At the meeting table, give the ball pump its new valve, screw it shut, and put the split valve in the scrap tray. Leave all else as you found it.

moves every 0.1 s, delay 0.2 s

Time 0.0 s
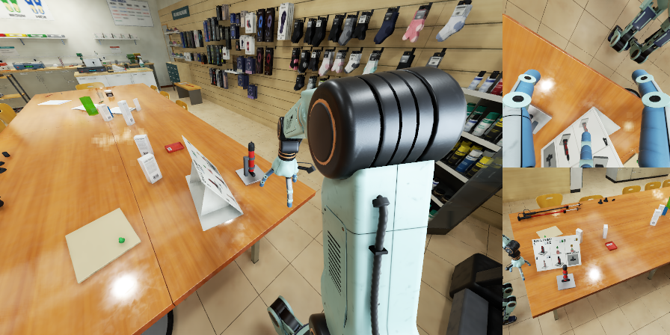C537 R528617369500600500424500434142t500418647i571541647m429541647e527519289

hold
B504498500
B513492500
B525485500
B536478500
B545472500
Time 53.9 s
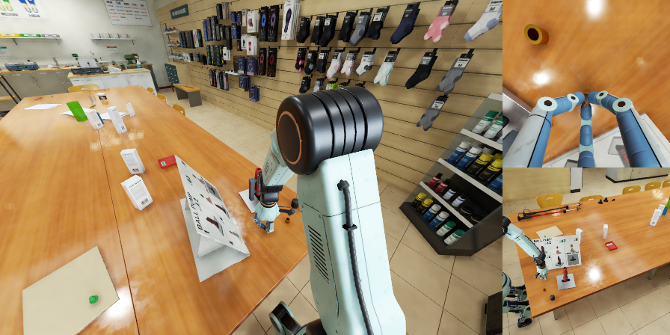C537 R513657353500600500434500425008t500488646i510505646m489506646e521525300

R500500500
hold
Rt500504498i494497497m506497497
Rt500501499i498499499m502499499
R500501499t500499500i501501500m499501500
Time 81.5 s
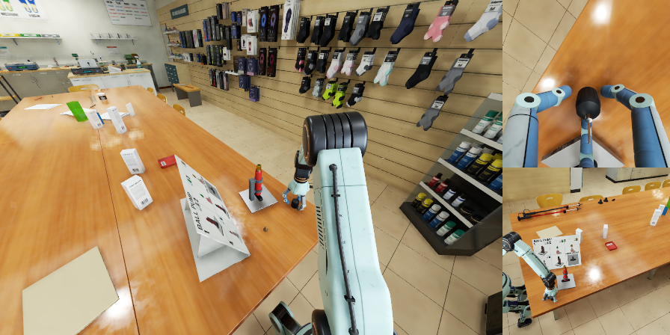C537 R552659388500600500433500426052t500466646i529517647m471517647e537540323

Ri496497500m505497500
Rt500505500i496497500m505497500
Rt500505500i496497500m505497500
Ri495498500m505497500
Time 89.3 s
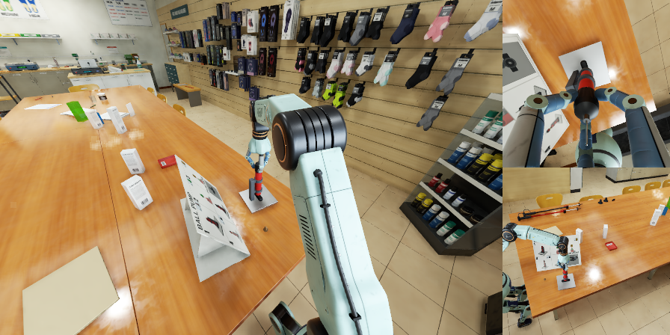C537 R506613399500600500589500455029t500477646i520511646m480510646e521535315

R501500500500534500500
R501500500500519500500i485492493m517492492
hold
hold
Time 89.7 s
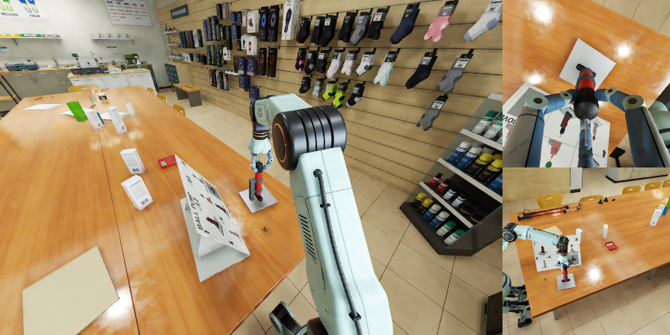C537 R506613399500600500544500410029t500477646i520511646m480510646e521535315

Rt500510496i489494495m513494494
Rt500503499i496498499m504498499
R501501500500499500500t500499500i501501500m499500500
R501501500500497500500t500497500i503502500m497501500
R501501500500487500500t500495500i504503500m496503500
R501500500500474500500t500493500i507504500m494505499
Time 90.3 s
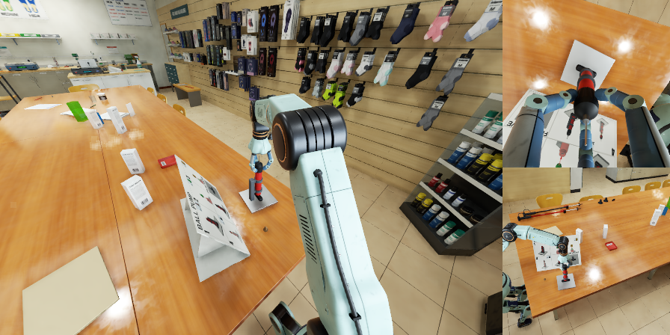C537 R506613400500600500538500408031t500476646i520512646m479511647e521535315

R500500500500460500500i505503501m495505500
R500500500500450500500m497503500
R500500500500446500500
R500499500500446500500
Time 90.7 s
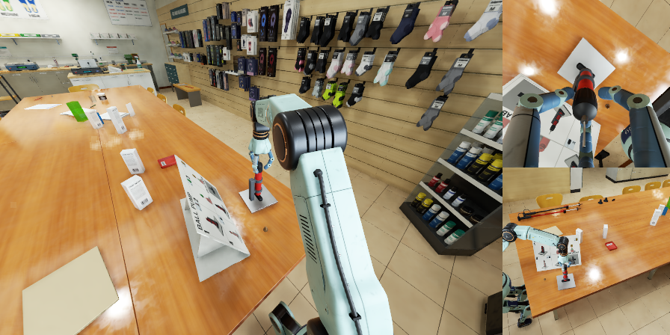C537 R506613399500600500568500427045t500469646i526515646m473515646e521535315

R500499500500444500500
R500499500500445500500
R500500500500445500500
R500500500500445500500
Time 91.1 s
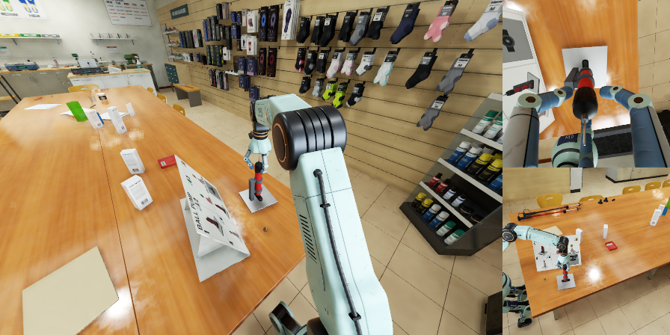C537 R506613399500600500600500500047t500468646i527516647m472516646e521535315

R499500500500445500500
R499500500500445500500
R500500500500445500500
R501500500500446500500
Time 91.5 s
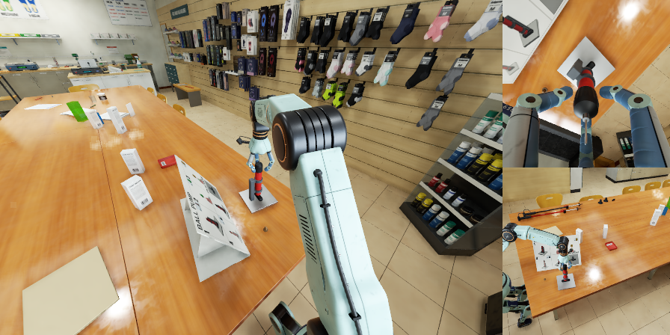C537 R506613399500600500568500573047t500468646i527516647m472516646e521535315

R501500500500446500500
R500500499500445500500
R500500499500445500500
R500500500500445500500
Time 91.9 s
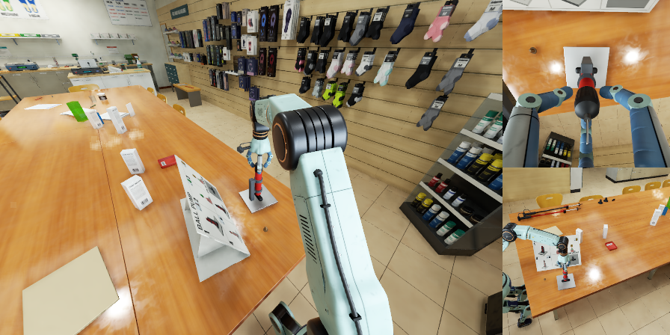C537 R506613399500600500493500600047t500468646i527516647m472516646e521535315

R500500500500446500500
R500500500500445499500
R500500500500446499500
R500500500499445500500
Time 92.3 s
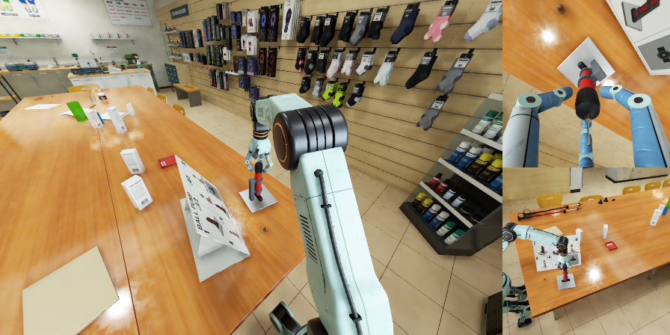C537 R506613399500600501428499570047t500468646i527516647m472516646e521535315

R500499500499445500500
R500499500500446500500
R500499500501445500500
R500500500501445500500
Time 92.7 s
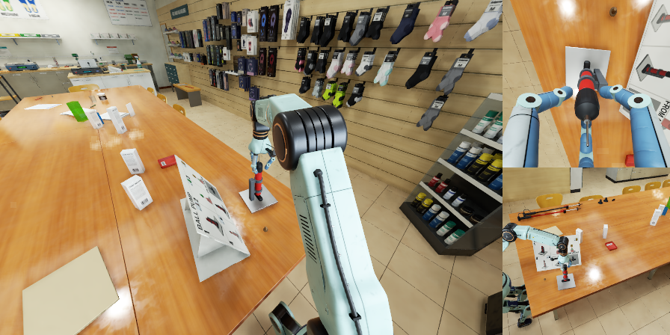C537 R506612399500600500401500485047t500468646i527516647m472516646e521535315

R500500500500444500500
R500500500500447500500
R500500500500456500500
R500500500500467500500
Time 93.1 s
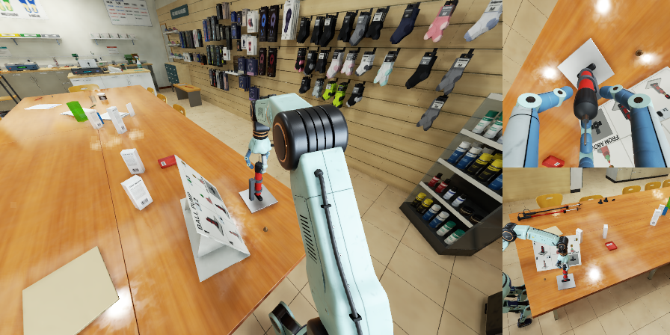C537 R506612399500600500444500417047t500468646i527516647m472516646e521535315

R500500500500482500500
hold
R500500500500499500500
hold
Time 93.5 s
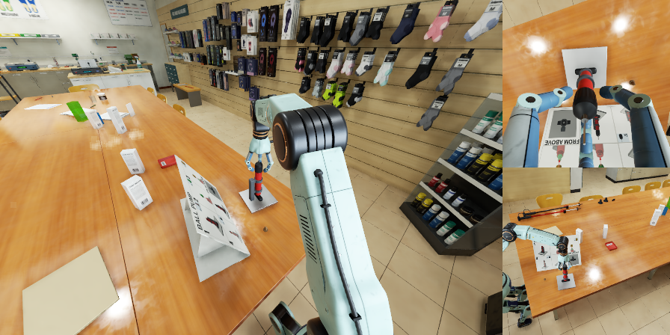C537 R506612399500600500491500400047t500468646i527516647m472516646e521535315

hold
R500500500500501500500t500504500i496497500m504498500
R500499499
Ri496497500m504498500
R500500500t500504501i495498500m504498500
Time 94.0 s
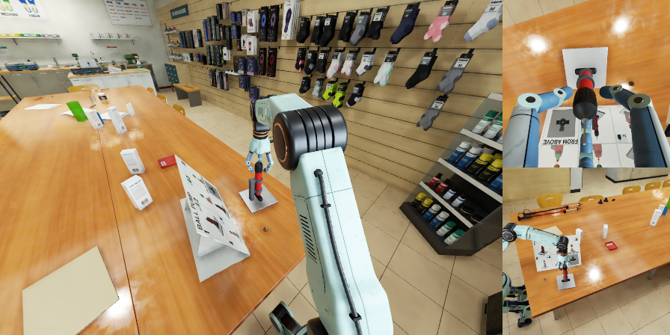C537 R506612399500600500491500400046t500469646i527515647m473516647e521535315

Ri495498500m504498500
Rt500504500i495498500m504498500
Rt500501500i495497500m504497500
R500500500500502500500i495497500m499500500
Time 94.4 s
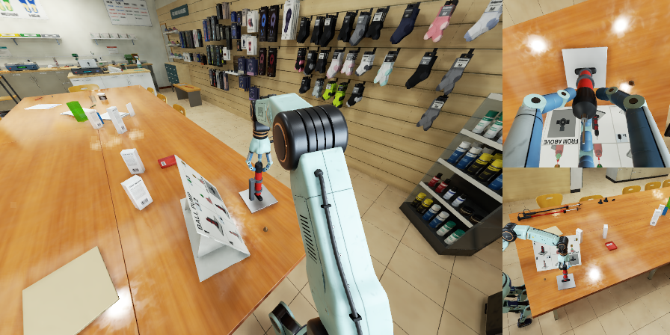C537 R506612399500600500491500400035t500474647i521512647m478513647e521535315

R500500500500513500500t500504498i496498498m504497498
R500500500500526500500t500510496i490494495m511494495
R500500500500539500500t500512495i488493493m514491493
R500500500500549500500t500511496m513491494
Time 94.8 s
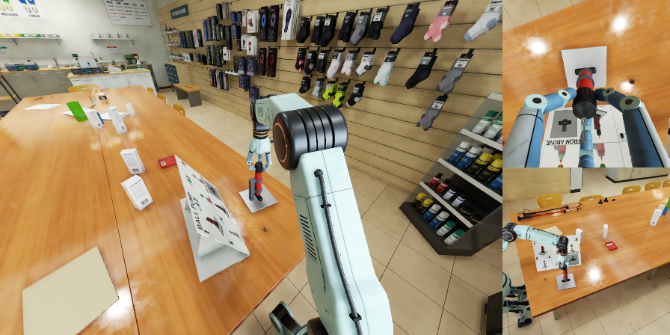C537 R506612399500600500483500401032t500474647i518510647m478513647e521535315

R500500500500555500500t500511496i487493493m513490494
R501499500500554500500t500512495i485492492m515489492
R501499500500554500500t500513495i483491491m517488491
R501500500500555500500t500513495
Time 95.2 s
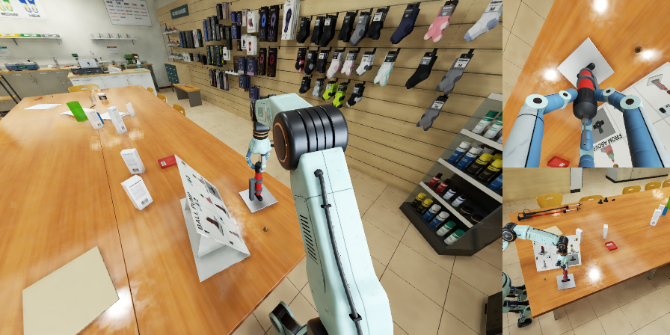C537 R506612399500600500424500435030t500476646i518510646m480513646e521535315

R501500500500555500500
R502499501500556500500i482490490m518487491
R502499501499555500500
R502500501499555500500
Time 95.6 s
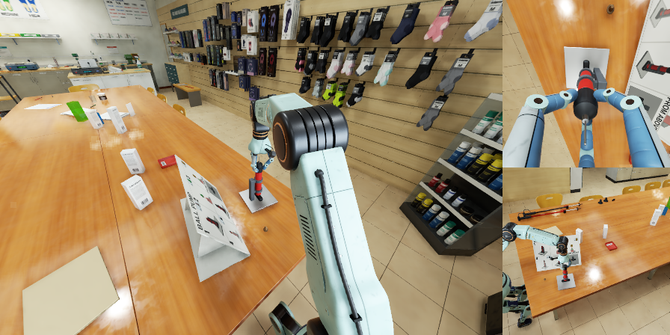C537 R506612399500600501401500510029t500477646i518511646m480513646e521534314

R503500501500555500500
R503500500500556500500i481491490m516486491
R502500500500554500500
R502500500500554499500
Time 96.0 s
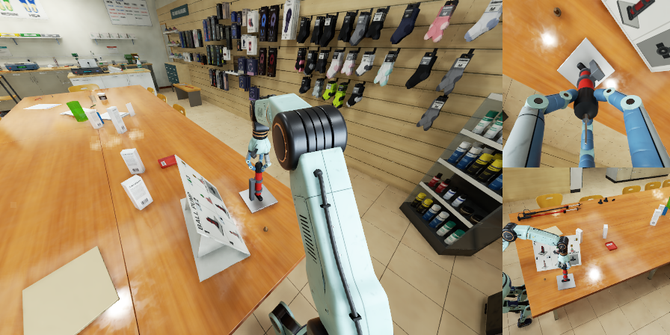C537 R506612399500600500440500580029t500477646i519511647m481514646e521535315

R503500500500554499500
R503500500500555500500
R503500499500556500500
R503500499500556500500i479492489m514486491
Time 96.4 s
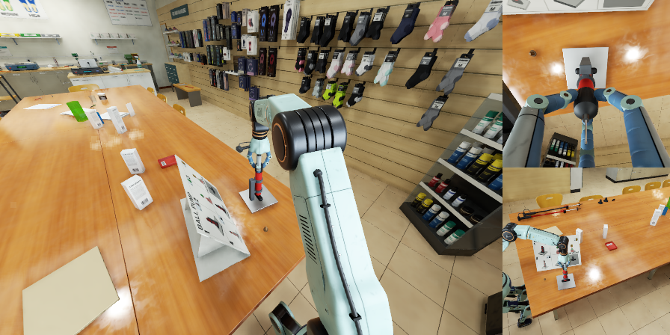C537 R506612399500600500517500599029t500477646i519510647m481513646e521535315

R503500498500554500500
R503499498500555500500
R502499498500555500500i480493490
R502500499500555500500
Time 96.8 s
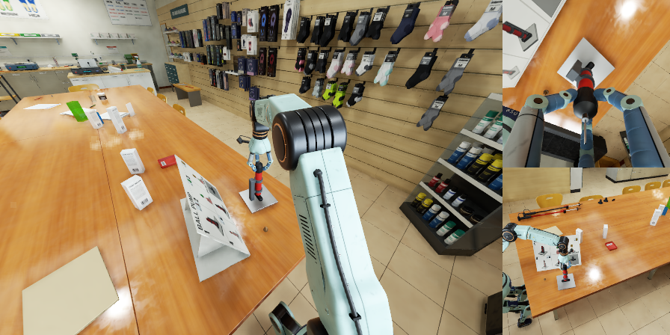C537 R506613399500600500584500554029t500477646i519510646m481512646e521535315

R501500498500554500500
R501499498499554500500
R501499498499555500500
R500500499500554500500
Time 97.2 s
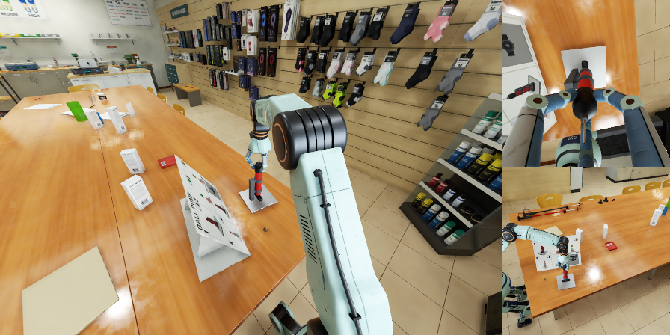C537 R506613400500600500597500475029t500476647i518510646m480511646e521535315

R500500499500545500500
R500500499500534500500
R500500499500518499500t500514494m517489491
Rt500510496i488495494m512492494
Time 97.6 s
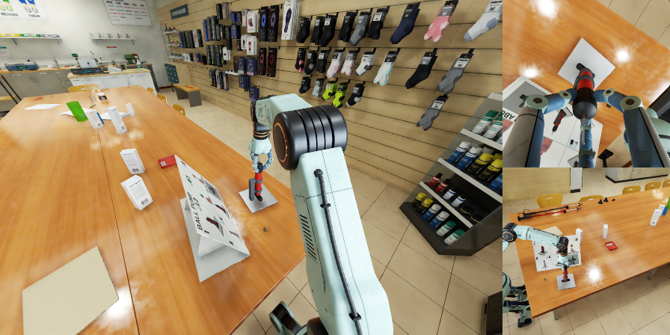C537 R507613399499600500553500415029t500476647i517511646m479511646e521535315

hold
Rt500512495i486494493m514491493
Rt500508497i491496496m510494496
Rt500503499i497499499m503498499
Rt500499500i501501500m499500500
Rt500497500i503502500m497502500
R500500500500498500500t500495500i504503500m496502500
R500500500500487500500t500493500i509505500m494504500
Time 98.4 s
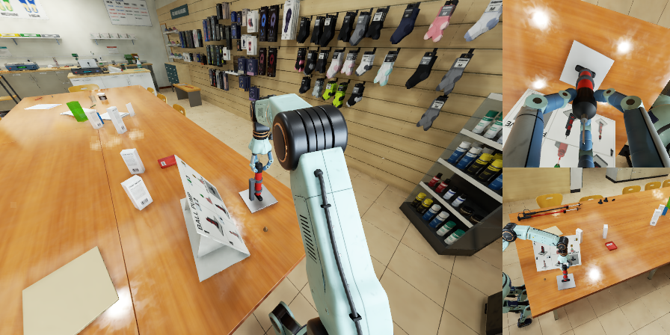C537 R507613399500600500539500408032t500475647i518511646m478512647e521535315

R500500500500474500500t500495500i507503500m496503500
R500500500500461500500t500498500m498502500
R499500500500451500500
R500500501500447500500i501500500
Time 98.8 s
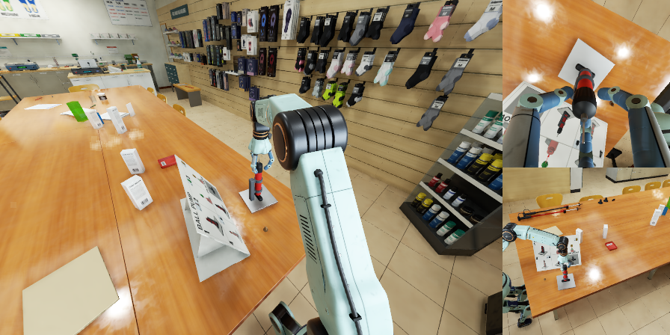C537 R507613399500600500556500417046t500468647i525515646m473515647e521535315

R500500501500446500500
R500500500500445500500
R500500500500445500500
R500500500500445500500
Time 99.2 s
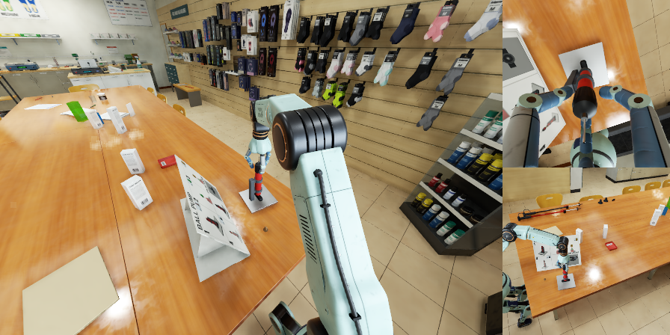C537 R506613399500600500598500479047t500468647i527515646m472515647e521535315

R500500500500445500500
R500500500500445500500
R500500500500445500500
R500500500500445500500
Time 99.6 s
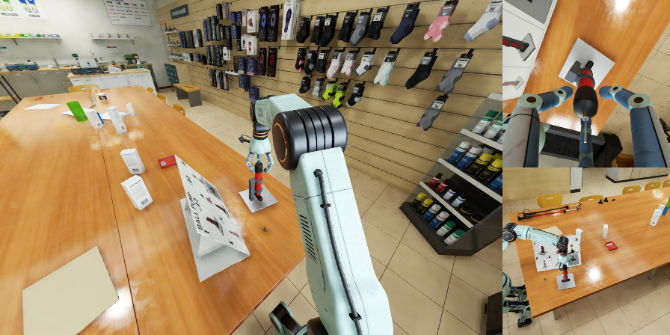C537 R506613399500600500582500558047t500468647i527515646m472515647e521535315

R500499500500445500500
R500499500500445499500
R500499500500446499500
R499500500499446500500
